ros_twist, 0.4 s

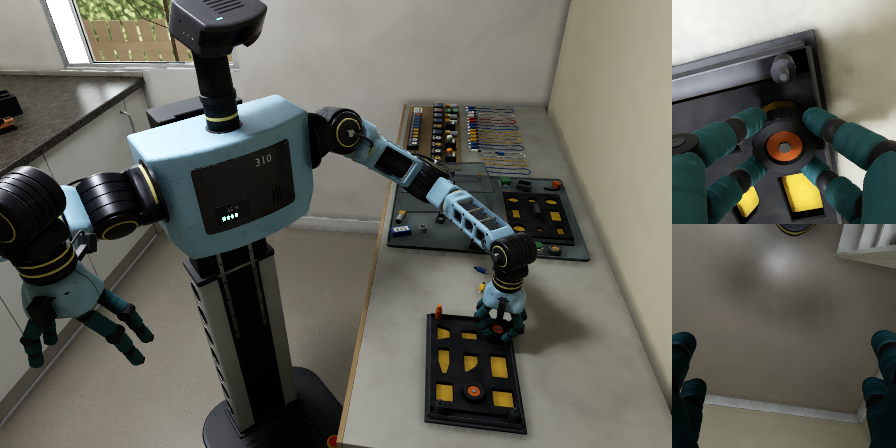R 328 -334 401, 0 0 -100, 57 82 0, 112, tips 19 -66 131, 19 66 131, -19 66 131, -19 -66 131. L 441 400 47, 0 0 -100, 85 52 0, 22, tips 19 20 130, 19 -19 130, -19 -19 130, -19 19 130. Base. Camera 874 -287 881, -69 44 -58, 57 82 -5

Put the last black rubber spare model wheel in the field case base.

right_twist: {linear: {x: 0.000, y: 0.000, z: 0.000}, angular: {x: 0.00, y: 0.00, z: 0.00}}
right_gripper: {position: 0.112}
right_thumb: {thumb_x: 0.000, thumb_y: 0.000, thumb_z: 0.000}
right_index: {index_x: 0.000, index_y: 0.000, index_z: 0.000}
right_middle: {middle_x: 0.000, middle_y: 0.000, middle_z: 0.000}
right_ring: {ring_x: 0.000, ring_y: 0.000, ring_z: 0.000}
left_twist: {linear: {x: 0.001, y: -0.002, z: -0.019}, angular: {x: 0.00, y: 0.00, z: 0.00}}
left_gripper: {position: 0.008}
left_thumb: {thumb_x: 0.000, thumb_y: 0.000, thumb_z: 0.000}
left_index: {index_x: 0.000, index_y: 0.000, index_z: 0.000}
left_middle: {middle_x: 0.000, middle_y: 0.000, middle_z: 0.000}
left_ring: {ring_x: 0.000, ring_y: 0.000, ring_z: 0.000}
cmd_vel: {linear: {x: 0.000, y: 0.000}, angular: {z: 0.000}}
